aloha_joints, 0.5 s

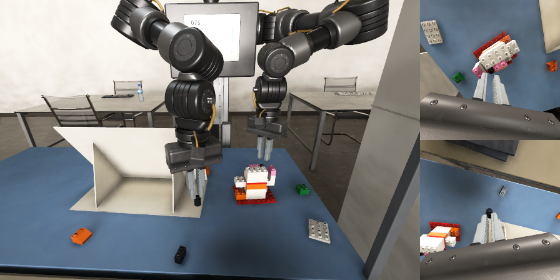R joints 90 -7 -125 48 -63 22 -51, 630 -57 158, 0 0 -100, 37 -93 0, 8. L joints 88 21 -114 112 -68 -11 -44, 435 151 145, 0 0 -100, -69 -72 0, 13. Torso joints 859. Base. Camera 996 -26 436, -92 1 -38, 2 100 -2
[1.542, 0.358, -1.984, 1.959, -1.186, -0.184, -0.763, 0.12, 1.567, -0.124, -2.176, 0.838, -1.094, 0.383, -0.895, 0.07, 0.859, 0.000, 0.000, 0.000]

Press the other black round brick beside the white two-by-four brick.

[1.555, 0.439, -1.984, 1.915, -1.171, -0.150, -0.846, 0.48, 1.566, -0.127, -2.178, 0.833, -1.095, 0.386, -0.896, 0.05, 0.859, 0.000, 0.000, 0.000]
